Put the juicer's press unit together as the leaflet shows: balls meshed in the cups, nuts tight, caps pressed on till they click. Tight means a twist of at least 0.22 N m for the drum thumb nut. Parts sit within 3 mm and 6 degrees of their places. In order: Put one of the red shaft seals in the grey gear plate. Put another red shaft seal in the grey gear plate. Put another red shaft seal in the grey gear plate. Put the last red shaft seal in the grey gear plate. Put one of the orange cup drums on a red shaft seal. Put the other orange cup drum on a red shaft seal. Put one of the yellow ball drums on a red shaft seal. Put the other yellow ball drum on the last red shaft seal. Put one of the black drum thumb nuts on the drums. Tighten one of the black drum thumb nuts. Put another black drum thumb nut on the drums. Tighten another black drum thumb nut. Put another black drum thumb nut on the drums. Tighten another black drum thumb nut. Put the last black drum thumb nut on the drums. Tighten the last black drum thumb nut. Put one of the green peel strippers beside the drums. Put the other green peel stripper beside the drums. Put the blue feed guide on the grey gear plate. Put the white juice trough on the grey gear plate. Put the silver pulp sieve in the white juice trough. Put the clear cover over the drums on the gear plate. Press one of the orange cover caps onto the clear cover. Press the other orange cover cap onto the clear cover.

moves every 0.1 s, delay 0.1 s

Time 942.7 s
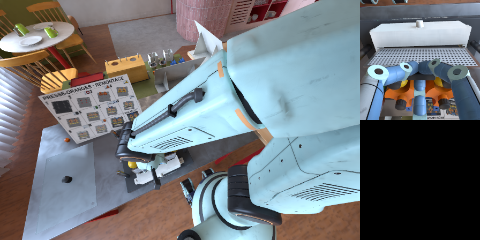C558 R475626279497600507401496515007t500490644i507501643m484508647e541506265

R500502500500500499500
R500502500
hold
R500501500
R499502500
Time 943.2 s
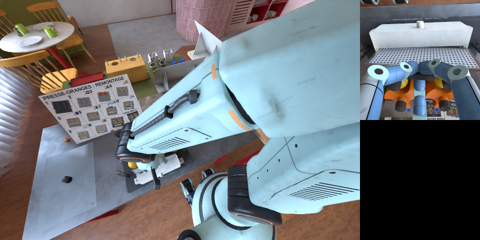C558 R475627279498600507401497515007t500490644i507501643m484508647e540506265

Rt500505497m513490492
hold
hold
R500499500501499499500t500506497m515490492
R500498500502499498500t500507496i493502497m515490491
R500497500502499498500
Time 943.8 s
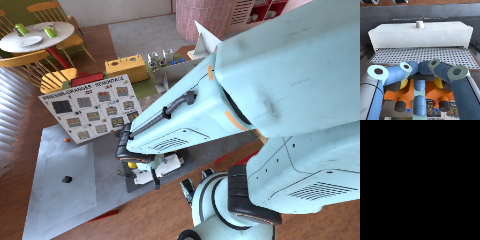C558 R475627279499600508401497515007t500490644i507501643m484508647e539506266

R500497500502499498500
R499497500502499498500i492501497m516489490
R499497500501499498500t500508496i491500496m517488489
R500497500501500498500m518488489
R500498500501500498500
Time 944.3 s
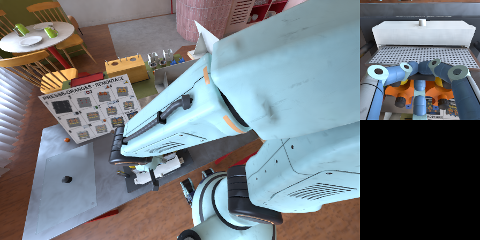C558 R475626280502599511401501513007t500490644i507501642m484508647e539506266

hold
R500499500
Rt500507496i492501496m517488490
hold
Ri492501497m516489491
